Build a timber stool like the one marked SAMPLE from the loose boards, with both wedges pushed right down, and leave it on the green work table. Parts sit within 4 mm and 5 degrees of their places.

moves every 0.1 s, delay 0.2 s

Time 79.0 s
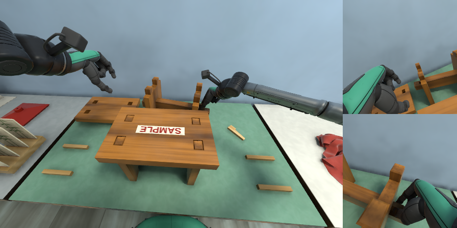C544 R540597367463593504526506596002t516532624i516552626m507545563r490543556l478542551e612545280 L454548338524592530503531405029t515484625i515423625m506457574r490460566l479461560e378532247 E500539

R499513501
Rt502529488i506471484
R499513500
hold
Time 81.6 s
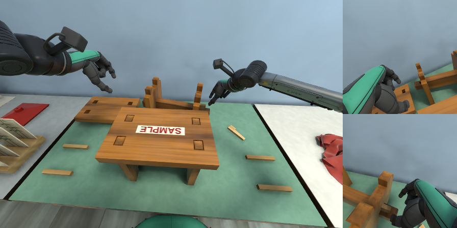C544 R548588365463593504526507596029t515516624i515577626m506544574r490540566l479539559e617541276 L454548338524592530503530405029t515484625i515423625m506457574r490460566l479461560e378532247 E500539

R522516488495510492500 L498499497495504497500
R532522483493515488500 L498499496493507496500
R537526480491517486500 L497499496491508496500
R539528479490518485500e501499499 L497499495490509496500
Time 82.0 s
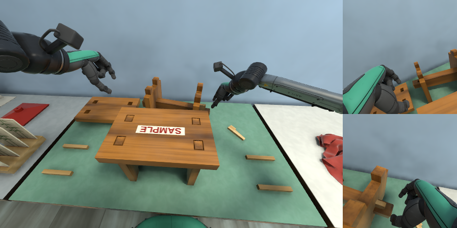C544 R554592362470595502536509593029t515516624i515577626m506544574r490540566l479539560e618541274 L454548337526593525500526403029t515484625i515423625m506457574r490460566l479461560e378531246 E500539

R540529479490519485500 L497500495490509495500
R541528480491519484500 L497500495491509495500
R540529480491519485500 L498500495491508495500
R537529482491518486500 L498500496491508496500
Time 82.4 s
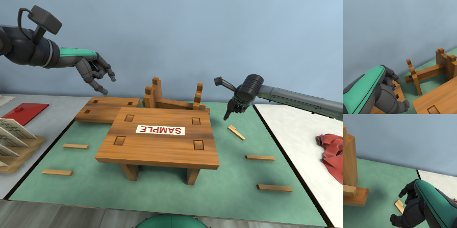C544 R574605353493600494564509576029t515516624i515577626m506544574r490540566l479539560e618541273 L453548333536593506487511401029t515484625i515423625m506457574r490460566l479461560e378531245 E500539

R529529486492513489500 L499500497493506497500
R519526491495509492500 L499500498496504498500
R510520495 L500500499498502499500
R503513498499501498500
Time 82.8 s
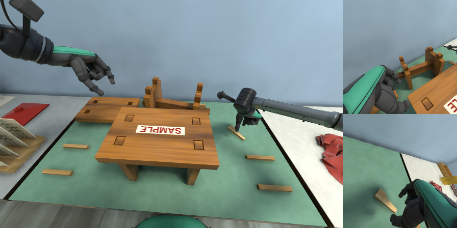C544 R589617345509598483581503559029t515516624i515577626m506544574r490540566l479539560e616545275 L453548331541591492477501403029t515484625i515423625m506457574r490460566l478461560e378531247 E500539

hold
hold
hold
R500500500
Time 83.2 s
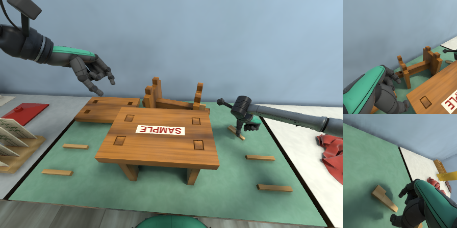C544 R591622345511598481582502557029t515516624i515577626m506544574r490540566l479539560e616546276 L453548331541591490476500403029t515484625i515423625m506457574r490460566l479461560e378531247 E500539

hold
R500502500
R499505500
R499510500501500500500
R499513501
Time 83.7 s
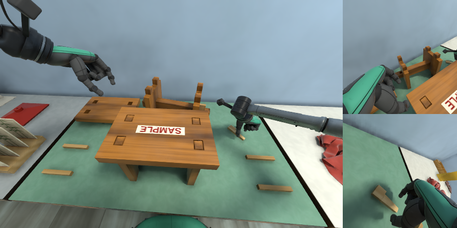C544 R590623345511598481582502557029t515516624i515577626m506544574r490540566l479539560e615547276 L453548331541591490476501403029t515484625i515423625m506457574r490460566l478461560e378531247 E500539

R499513501501500500500
R499511501
R500508500
R500505499
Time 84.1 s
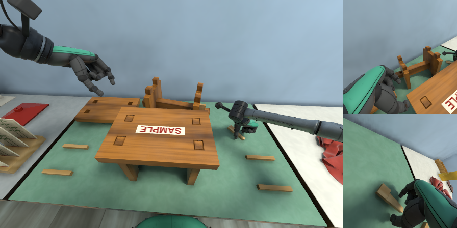C544 R590628345511598482582501557029t515516624i515577626m506544574r490540566l479539560e614549277 L453548331541591490476501403029t515484625i515423625m506457574r490460566l478461560e378531247 E500539

hold
L500500500
hold
hold
Rt500503500i500497500
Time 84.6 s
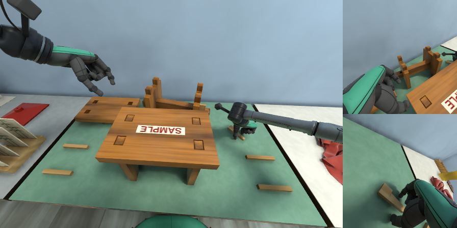C544 R590629346511598483582500557029t515516624i515577625m506544574r490540566l479539560e614549277 L453548331541591490476501403029t515484625i515423625m506457574r490460566l478461560e379531247 E500539

R501503499t500505500i500495500
hold
R501502499t501505500i501494500
R500501498t501504500i501494500
Rt500504500i500494500
Rt500504500i500494500
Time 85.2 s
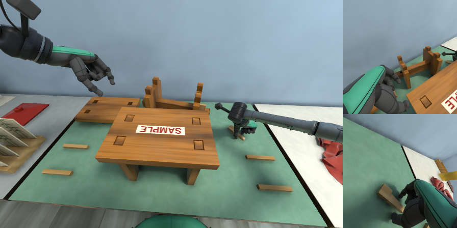C544 R590629346511598483582500557023t515521624i515575626m506544574r490540566l479539560e614549277 L453548331541591490476501403029t515484625i515423625m506457574r490460566l479461560e379531247 E500539

R500501499t500504500i500493500
Rt500504500i501492500
Rt500504500i501492499
Rt500504500i501491499
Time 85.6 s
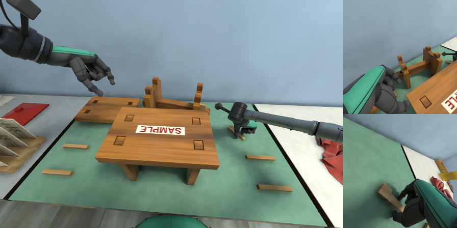C544 R590628345511598483582500557015t515526625i514569626m506544574r490540566l479539560e614549277 L453548331541591490476501403029t515484625i515423625m506457574r490460566l478461560e378531247 E500539

Rt500504500i501493500
Rt500504500i501495500
Rt500505500i501493500
Rt500505500i501492499
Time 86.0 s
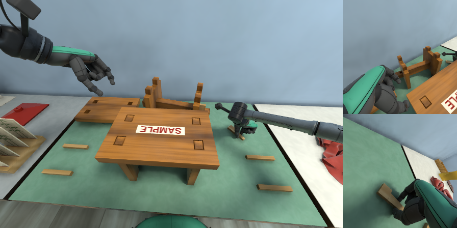C544 R590628345511598483582501557007t515531625i515562626m506544574r490540566l479539560e614549277 L453548331541591490476501403029t515484625i515423625m506457574r490460566l479461560e378531247 E500539

Rt500502499i501495498
Rt500506498i501492497m500500499r500500499l500500499
Rt501511497i502488496m500500497r500500497l500500497
Rt501512496i502488496
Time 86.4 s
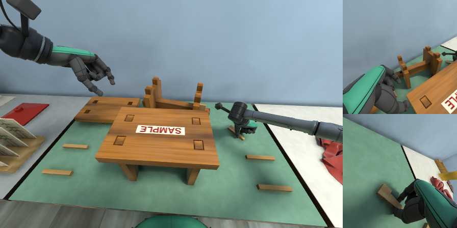C544 R590628345511598483582501557005t515532625i516560626m506544574r490540566l479539560e614549277 L453548331541591490476501403029t515484625i515423625m506457574r490460566l479461560e378531247 E500539

Rt501514495i502485495m500500497r500500497l501500497
R500497499t502519493i504480492m500500497r500500497
R500492499m500500497l501501498
R500482500501500501500t502516494i503482493m500500497r500500497l500500498 L501499500500501500500
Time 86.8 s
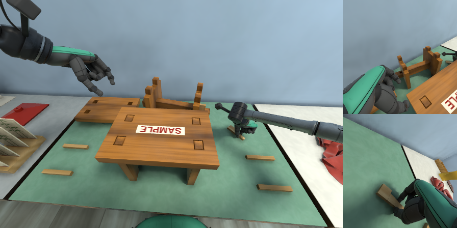C544 R590628345511598483582501557003t515534624i516559626m507544571r491540562l479539556e614549277 L453548331541591490476501403029t515484625i515423625m506457574r490460566l478461560e378531247 E500539

R499473500501498502500t501510497i499488496m500500497l500500498 L503499500501502500500
R497462499503495505500t503508498i499490497m500500497r499501497l500500498 L507498500503505499500
R496454498506491508500m500500497l500501498 L512498500504509499500
R492447498509487511500t503510497i502489496m500500497l500501498 L517496501506513499500
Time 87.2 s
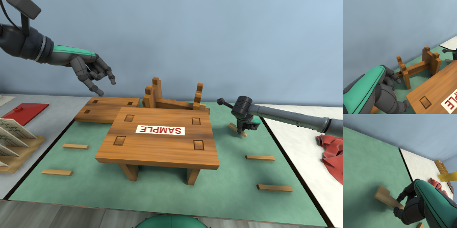C544 R589617345508599485580503560004t515533624i516559626m507544566r490540558l479540553e618545273 L454548331541591491472503404029t515484625i515423625m506457574r490460566l478461560e379532248 E500539

R488444497510484513500t502513496i502487495r500501499 L520495501508515499500
R482446496511482515500t501515495i502486495m500501498l500501499 L522496501509516498500
R477451496511481515500t501517494i502484494r500501499 L522496501509517498500e505499513
R470456497511481515500t502519493i503482493r500501499 L522495502508517499500
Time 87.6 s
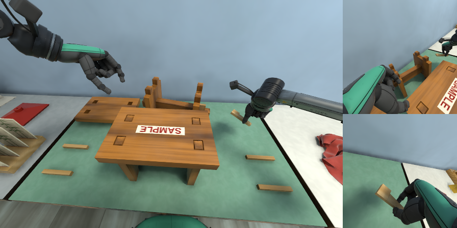C544 R584597345494600498566506575004t516533624i516559625m507544564r490541557l478541552e625539263 L461546332540591491455511411029t515484625i515423625m506457574r490460566l478461560e380532251 E500539

R464461497512482516500t502520493i503480492r500501499 L522495502508517499500
R457467497512482516500 L522496502508517498500
R452472496511481516500i504480492 L522496502509516498500
R448477496511481516500 L521496502509516498500
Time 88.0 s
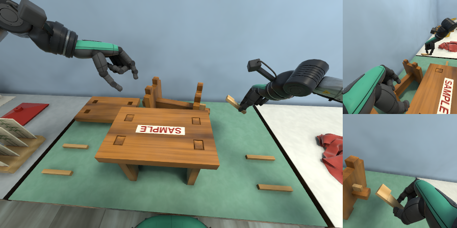C544 R570578343470595510542504591004t516533624i516559625m507545563r490542556l478542551e630535252 L471544332540591492434522428029t515484625i515423625m506457574r490460566l478461560e382532258 E500539

R445482496511482516500e500499503 L522496501509517498500
R443486497511482516500e497500510 L522495501508517498500
R442489497511483516500 L522496501508516498500
R441492497511483515500t505519493 L522496502508516498500
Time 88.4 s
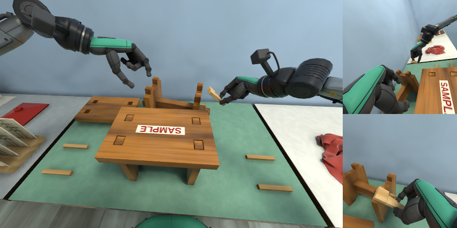C544 R546568341446583512515495599003t514534624i519559626m507545563r490543556l478542551e630534251 L480542333540591494419533451029t515484625i515423625m506457574r490460566l479461560e387534267 E500539

R441492497511483515500 L522496502508517499500
R444493498510483515500 L521496501508516499500
R450494498509484514500 L519496501508514498500
R463495498508488511500 L514497501506511499500
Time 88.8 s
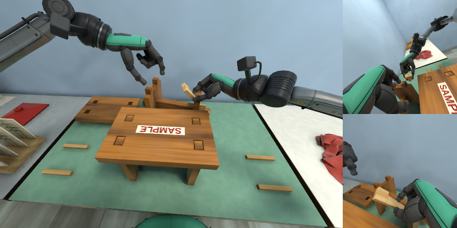C544 R520564339427568508493481598003t515534624i519559626m507545563r490543556l478542551e627537259 L490540334541591495411538477029t515484625i515423625m506457574r490460566l479461560e394537276 E500539

R476496499505493507500t506520493 L509498500504507499500
R488498499502497504500 L505498499
R496500499501499502500t506514496i499485495 L502499499500501500500
Rt504509498i498490497
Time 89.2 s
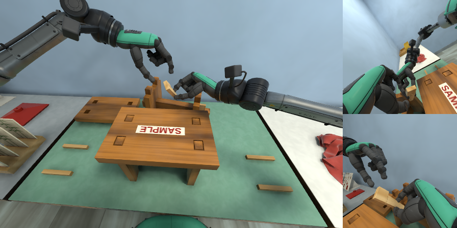C544 R506561338418557501481470594003t516534624i519559626m507545563r490543556l478542551e622542268 L495539335542591497409541493029t515484625i515423625m506457574r490460566l478461560e400538282 E500539

hold
Rt500509498i501490497
L501503500
L502507499501499500500e498501498
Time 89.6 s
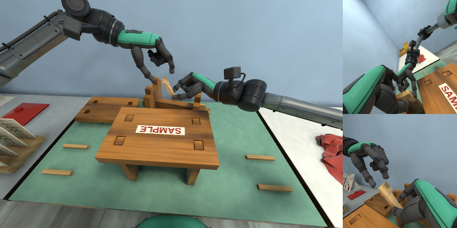C544 R505561338417556501481469593004t519533625i516559626m507545563r490543556l478542551e621543268 L496539335541591496409541493029t515484625i515423625m506457574r490460566l478461560e400538282 E500539

L504512499501498500500e496500497
Re500495501 L505515499501498500500
R500500500t499510497 L505514499
L504509499
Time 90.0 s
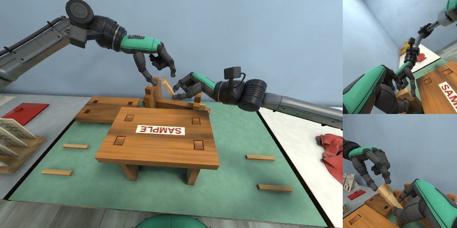C544 R505561338417556501481469593004t518533625i516559626m507545563r490543556l478542551e622543268 L497543335541591498409541492029t515484625i515423625m506457574r490460566l478461560e399538282 E500539

L502505499500499500500
hold
hold
Lt500497500i500502500
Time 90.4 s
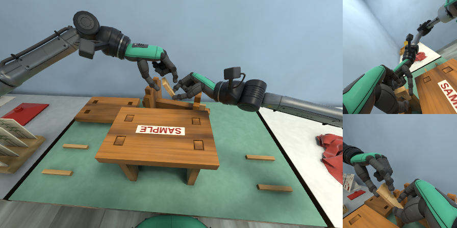C544 R506561338417556501481469593004t517533625i516560626m507545563r490543556l478542551e622542269 L498547334541591499409541491029t515484625i515423625m506457574r490460566l479461560e399539281 E500539

Lt500495500i500505500
Lt500495500
Lt500495500i500504500
Lt500496500i500504500
Lt500496500i500504500
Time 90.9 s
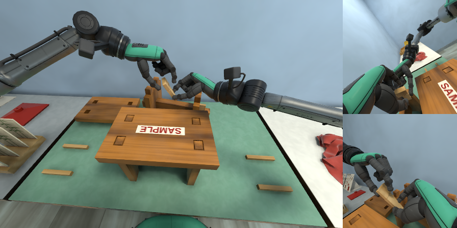C544 R506561338417556501481469593004t517533625i516560626m507545563r490543556l478542551e622542269 L498547334542591499409541491022t515479625i515427625m506457574r490460566l479461560e399539281 E500539

Rt499509497 Lt500495500i500504500
Lt500495500i500504500
Lt500495500i500504500
Lt500495500i500505500
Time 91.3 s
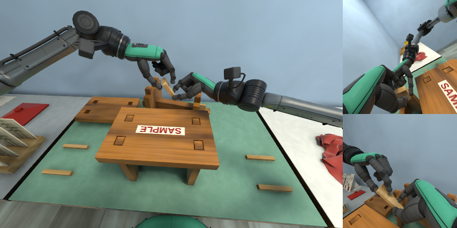C544 R506561338417556501481469593004t516533624i516560626m507545563r490543556l478542551e622542269 L498547334542591499409541491013t515473625i515432625m506457574r490460566l479461560e399539281 E500539

Lt500495500i500505500
Lt499495500i500505500
Lt500495500i501505500
Lt500495500i501505500
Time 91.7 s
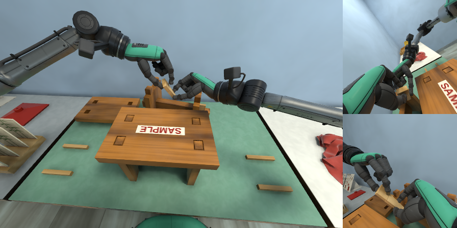C544 R506561338417556501481469593004t516533624i516560626m507545563r490543556l478542551e622542269 L498547334542591499409541491004t515467625i515438625m506457574r490460566l479461560e399539281 E500539

Lt500495500i500505500
Lt500494498i500505498
Lt502484494i503515494m500500497r500500498l500500498
Lt503474488i505524488r500500497l501500497
Lt503473487i505526487m500500497r500500497
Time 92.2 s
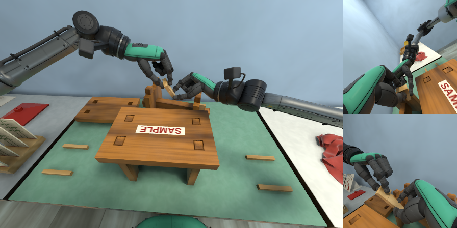C544 R506561338417556501481469593004t515533624i516560626m507545563r490543556l478542551e622542269 L498547334542591499409541491000t515464625i516441626m506456574r490460566l478461559e399539281 E500539

Lt503473487i505527487m500500497r500500497l501499497
Lt503473488i505526488m500500497r500500497
Lm500500497r500500497l500500498
Lm500500497r500500497l500500498
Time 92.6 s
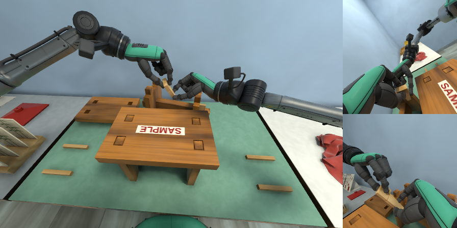C544 R505561338417556501481469593004t516533624i516560626m507545563r490543556l478542551e622542269 L498547334542591499409541491000t515463624i516442625m507456570r490460563l479461556e399539281 E500539

Rt500507498i501492497
R500499500t500502499i500497499 Lm500500497r500499497l500499498
Rt500499500i500501500
R500499500t500499500i500502500 Lm500500497l500499498
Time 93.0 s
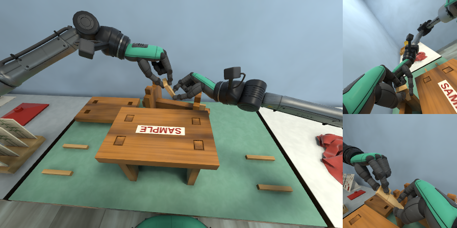C544 R505561338417556501481469593005t516533624i516559626m507545563r490543556l478542551e622542269 L498547334542591499409541491000t515463624i516442625m507456567r490460559l479460553e399539281 E500539

Rt500499500i500502500 Lt504473488m500499498r499499499l500499499
Rt500498500i500502500
R501499500t500495500i499506500m500500502r500499501l500499501
R504497499t500490500i499511500m500501504r500497503l500500503 Lr500498499
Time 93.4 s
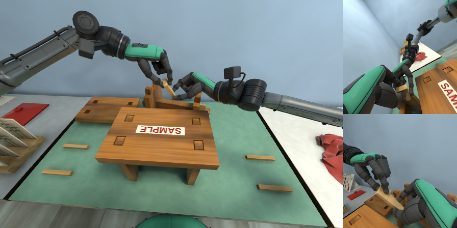C544 R505561338417556501481469593007t515531624i516562626m507545563r490543556l478542551e622541269 L498547334542591499409541491000t515463624i516442625m507456564r490459557l478459551e399539281 E500539

R508495499t500486500i500514500m500499505r500498506l500499503
R512491499t500483500i500515499m500498507r500499504l501497504
R516489499t500482500i500516499m500498507r500500503l501498504
R514490499t500485500i500515500r500500502l501499504
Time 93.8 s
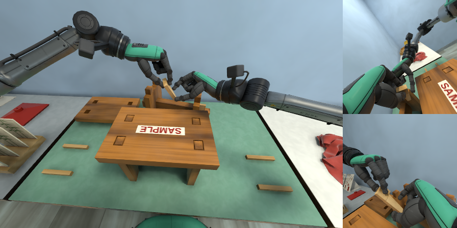C544 R507560338417556501481469593023t515521625i515573626m507546566r490540559l478541554e623540267 L498547334542591499409541491000t515463624i516442625m507455563r490457556l478458551e399539281 E500539

R510493499t500492500m499500503r500500502
R505496499i500504500r500500502
Rm500500501r500500502l500500501
Rr500500502
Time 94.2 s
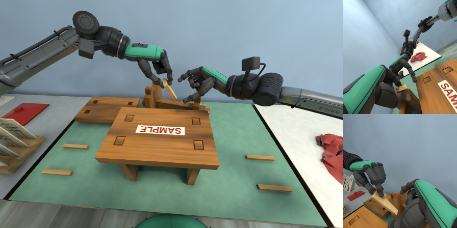C544 R513556338417556502481469593051t515502625i515592626m506543574r490540563l479539558e625535263 L498547334542591499409541491000t515463624i516442625m507455563r490457556l478458551e399539281 E500539

Rr500500502
L499500500
R503499500500501498500 L496500505499497500500
R507497500500502496500 L491500512497493500500
R513495500501504493500 L482499522494487501500
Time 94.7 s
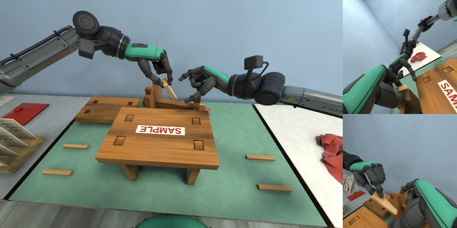C544 R513556337417556501481469593051t515502625i515592626m506543574r490540566l479539559e625535263 L498547334542591499409541491000t515463624i516442625m507455563r490457556l478458551e399539281 E500539

R517494499501506490500 L474498532492482502500
R520493499501508488500 L468496539490479502500
R522492500502508487500 L466496543490477502500
R522493500502508487500 L465496545490477503500
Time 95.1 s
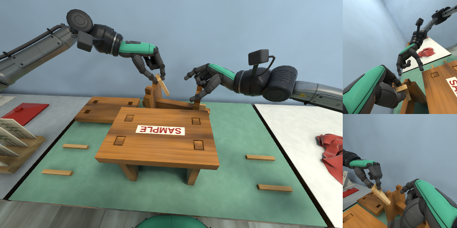C544 R520554338425565508484470594051t515502625i515592626m506543574r490540566l479539559e628533258 L489546346541591498413538467000t515463624i516442625m507455563r490457556l478458551e398537280 E500539

R522493500501508487500 L465497545489477503500e507486507
R522493500501508487500 L466501543489476503500e507486506
R522493500501508487500 L467506541490476503500e509489508
R521493500501508487500 L470513537491476503500e509494508
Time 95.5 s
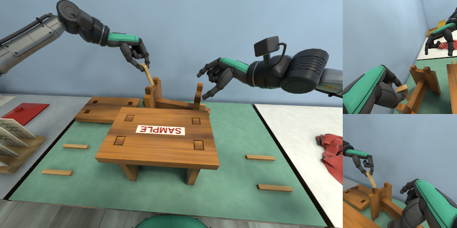C544 R530552339440578518490470595051t515502625i515592626m506543574r490540566l479539559e629531254 L473545365539592496430527434000t515463624i516442625m507455563r490457556l478458551e400532282 E500539

R521493500501508487500 L473521534491476503500e509496508
R521493500501508487500 L479531528490477503500e508499506
R520494500501508488500 L484538522491479502500e506503505
R515495500501506490500 L490539514493483502500
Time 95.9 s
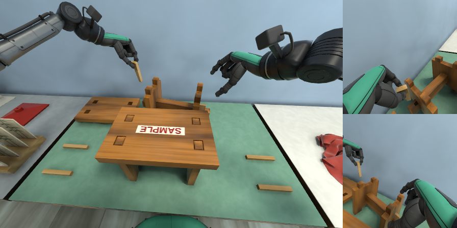C544 R541549339459587527496469595051t515502625i515592626m506543574r490540566l479539559e630529253 L461552381538592494457512411000t515463624i516442625m507455563r490457556l478458551e404530286 E500539

R510497500501504493500 L496537508495488502500
R505498500 L500526503498493501500
R502500500500501499500 L502516500
hold
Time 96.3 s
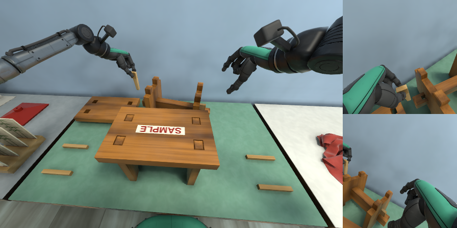C544 R547547339472591531499468595051t515502625i515592626m506543574r490540566l479539559e629528253 L457566386537593493477502403000t515463624i516442625m507455563r490457556l478458551e405533287 E500539

R500500499 L501502499
hold
hold
L505501499
